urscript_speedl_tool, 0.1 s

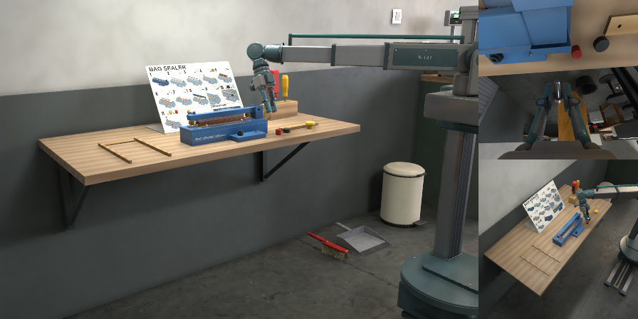R 120 295 1759, 23 90 -36, 84 0 54, 15. Base. Camera 1227, 0 27 96, 100 1 0

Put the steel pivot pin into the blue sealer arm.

speedl(in_tool([0.050, -0.005, 0.003, 0.00, 0.00, 0.00]), a=5)
rq_move(234)
set_base([0.000, 0.000, 0.00])
